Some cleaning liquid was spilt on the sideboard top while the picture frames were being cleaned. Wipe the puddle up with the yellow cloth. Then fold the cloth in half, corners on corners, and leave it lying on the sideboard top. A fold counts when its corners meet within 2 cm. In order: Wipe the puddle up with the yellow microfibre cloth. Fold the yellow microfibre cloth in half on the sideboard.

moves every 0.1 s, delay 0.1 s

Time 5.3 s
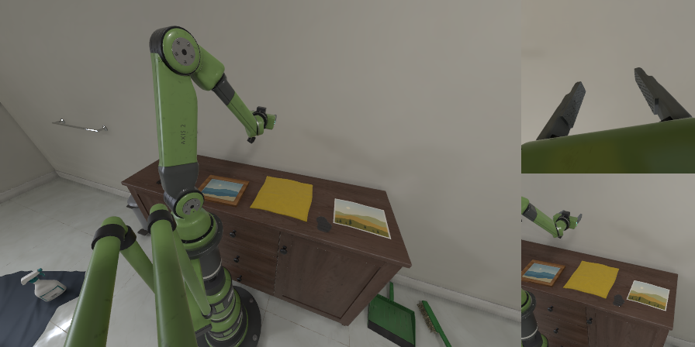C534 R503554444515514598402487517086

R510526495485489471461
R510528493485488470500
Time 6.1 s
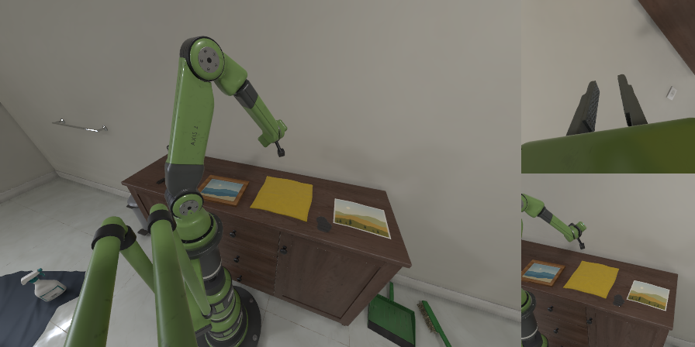C534 R512577436504545589428563472033

R518529480486482473500
R518529478486481473500
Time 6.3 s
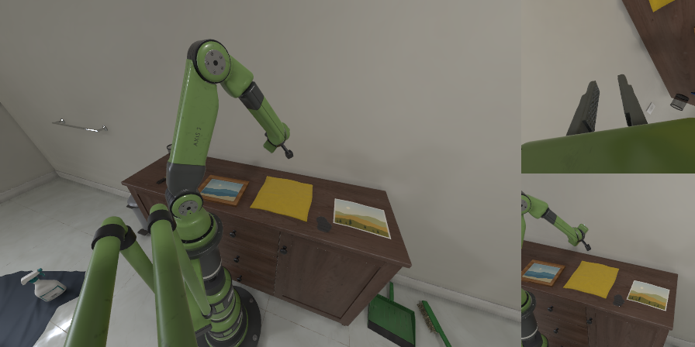C534 R515582434504551586440570461033

R518529476486480473500
R519529475486479474500
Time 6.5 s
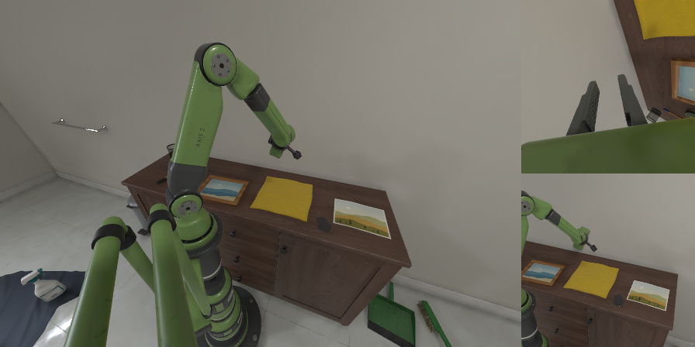C534 R519587429503558581460575448033

R520528473486478474500
R521527471486477476500
